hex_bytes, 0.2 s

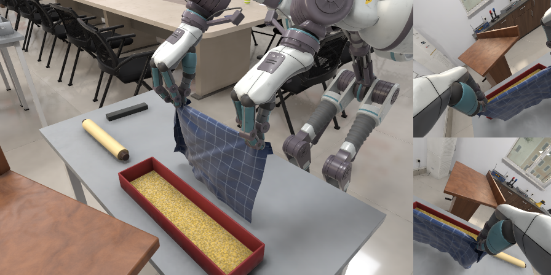R -77 339 691, 0 100 0, -82 0 -57, 0, tips 20 46 154, 28 62 154, 5 59 154. L 84 328 505, 0 100 0, 76 0 65, 0, tips 19 -49 154, 29 -63 155, 5 -60 154. Base. Camera 1363, -1 55 84, 100 2 0

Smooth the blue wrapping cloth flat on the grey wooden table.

800800800800800800FFF800800800800800800800800800800800800800800800FFF800800800800800800800800800800800800
